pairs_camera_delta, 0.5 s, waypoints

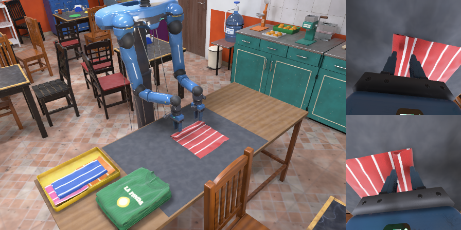R 36 98 1850, 8 86 51, -65 -34 68, 36. L 190 21 1953, 8 86 51, 65 35 -68, 36. Base. Camera 1981, -3 -83 -56

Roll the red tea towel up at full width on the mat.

R: position x=-15 y=+6 z=+23 rotation rx=-3.7 ry=+1.9 rz=-2.6 grip=+3 | L: position x=-14 y=+7 z=+22 rotation rx=-3.7 ry=+1.9 rz=-2.6 grip=+3 | base forward=+0 left=+0 turn_left=+0.0
